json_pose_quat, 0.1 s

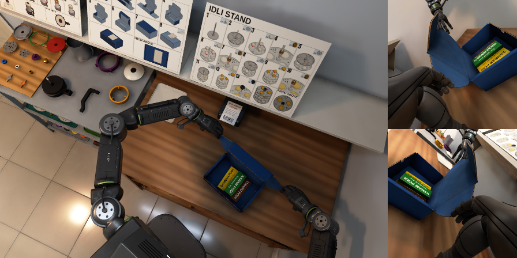R 596 -213 955, 11 14 -98, 20 97 16, 69, tips 12 -2 105, 17 81 106, 3 77 106, -11 81 102, -23 81 89. L 581 214 954, 13 -13 -98, -27 95 -16, 68, tips 13 2 104, 18 -80 106, 3 -78 106, -11 -81 103, -23 -81 89. Base. Camera 223 -40 2122, 25 26 -93, 71 -71 0
{"right": {"position": [0.596, -0.213, 0.955], "rotation": [0.049, 0.103, 0.991, 0.075], "gripper": 0.069, "thumb": [0.012, -0.002, 0.105], "index": [0.017, 0.081, 0.106], "middle": [0.003, 0.077, 0.106], "ring": [-0.011, 0.081, 0.102], "little": [-0.023, 0.081, 0.089]}, "left": {"position": [0.581, 0.214, 0.954], "rotation": [0.054, -0.140, 0.986, -0.075], "gripper": 0.068, "thumb": [0.013, 0.002, 0.104], "index": [0.018, -0.080, 0.106], "middle": [0.003, -0.078, 0.106], "ring": [-0.011, -0.081, 0.103], "little": [-0.023, -0.081, 0.089]}, "base": [0.000, 0.000, 0.000]}

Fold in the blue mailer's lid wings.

{"right": {"position": [0.593, -0.211, 0.954], "rotation": [0.052, 0.107, 0.990, 0.072], "gripper": 0.071, "middle": [0.004, 0.082, 0.105], "little": [-0.023, 0.082, 0.089]}, "left": {"position": [0.577, 0.211, 0.954], "rotation": [0.051, -0.145, 0.986, -0.071], "gripper": 0.070, "thumb": [0.013, 0.002, 0.105], "middle": [0.004, -0.083, 0.105], "little": [-0.023, -0.081, 0.090]}}
